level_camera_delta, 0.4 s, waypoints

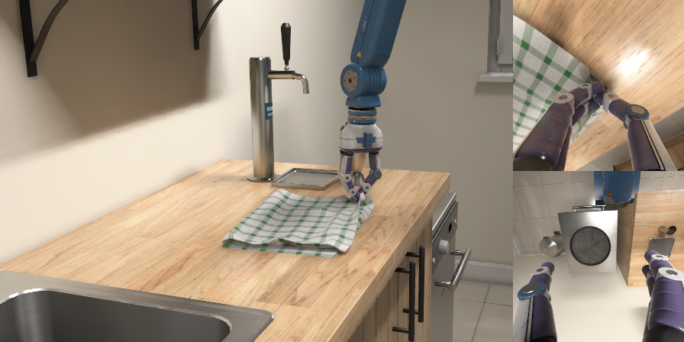R 375 6 1960, 0 100 0, -41 0 -91, 126, tips 0 -75 146, 12 74 147, -12 74 147. L 199 400 1442, -5 100 -1, 96 5 27, 0, tips 0 4 146, 12 -1 147, -12 -5 147. Camera 1340, -1 23 97, 100 4 0

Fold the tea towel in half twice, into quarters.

R500500500 L493483498501500497500t500476485i500518490m500520489
